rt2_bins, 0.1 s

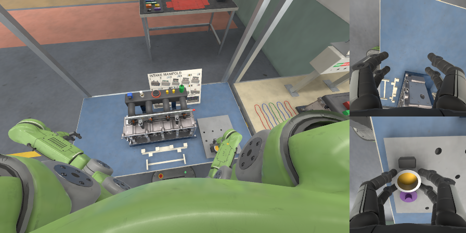R 246 -344 40, 0 -1 -100, 100 0 0, 45, tips 19 -30 147, 18 30 147, -18 30 147, -18 -30 147. L 335 517 237, 0 -1 -100, 98 18 0, 84, tips 18 50 146, 18 -50 147, -18 -50 147, -18 50 147. Base. Camera 94 -8 936, 45 -7 -89, -14 -99 0

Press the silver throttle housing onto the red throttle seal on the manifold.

0 128 128 128 128 128 128 200 128 123 127 128 132 127 128 132 127 128 125 127 128 128 128 128 128 128 84 128 128 128 128 128 128 128 128 128 128 128 128 128 128 128
